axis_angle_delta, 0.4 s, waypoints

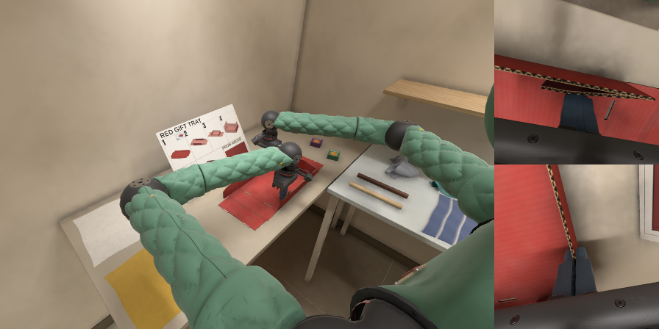R 897 -159 51, 0 0 -100, 91 42 0, 2. L 669 -108 29, 0 0 -100, -41 91 0, 0. Base. Camera 79 349 701, 73 -36 -58, -42 -91 3

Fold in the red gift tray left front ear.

right position: 0.0 0.0 -0.3; rotation: -0.38 0.92 -0.13 0.5; gripper: 0.0
left position: 1.5 3.4 0.5; gripper: 0.0
base: 0.0 0.0 0.0
